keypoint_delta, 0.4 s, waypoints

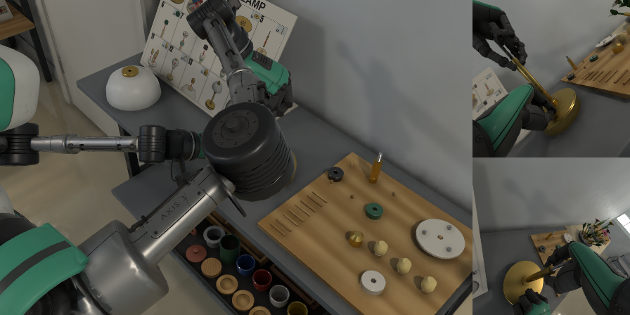R 68 608 745, 1 100 0, 98 -1 -20, 10, tips 14 34 124, 24 60 126, 6 58 125, -10 43 56, -22 42 50. L 28 748 728, 47 86 19, -79 51 -33, 0, tips 11 -52 119, 17 -57 127, 6 -44 69, -10 -42 61, -21 -40 56. Base. Camera 770, 1 71 71, 100 -1 0

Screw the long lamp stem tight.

R502501502510500498491501503t500501500i500499500m500500499r499500500l501499500 L505519505489506496497503500t504505503i501515495m500500500r500500499l500500500 B500500500
